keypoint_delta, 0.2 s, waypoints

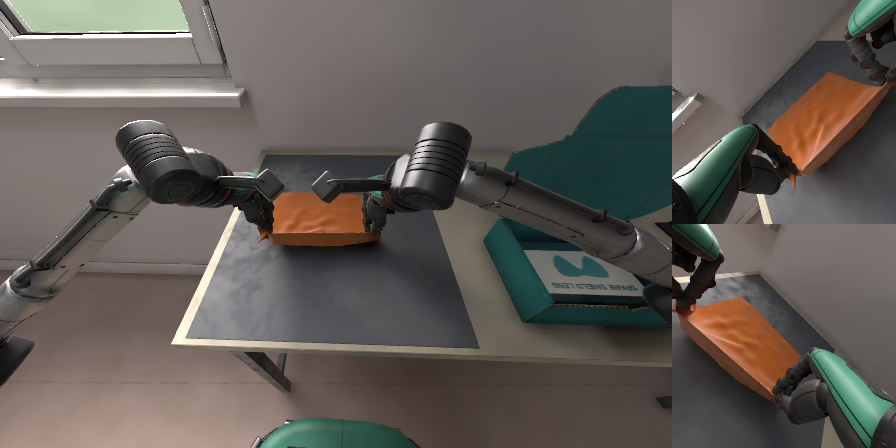R 63 326 288, 0 100 -1, -13 1 99, 0, tips 13 40 123, 23 48 125, 5 52 122, -10 43 56, -22 41 51. L -138 325 296, -1 100 -1, -21 -1 -98, 0, tips 14 -49 121, 23 -45 124, 7 -50 123, -10 -43 56, -22 -42 51. Base. Head 3 34. Camera 395, -1 74 67, 100 1 0

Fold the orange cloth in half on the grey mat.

R501496507500499498500499498t505522489i496486493m500493497r500500500l500500500 L500496506499499495501499504t503484492i496511495m499508496r500500500l500500500 E501500
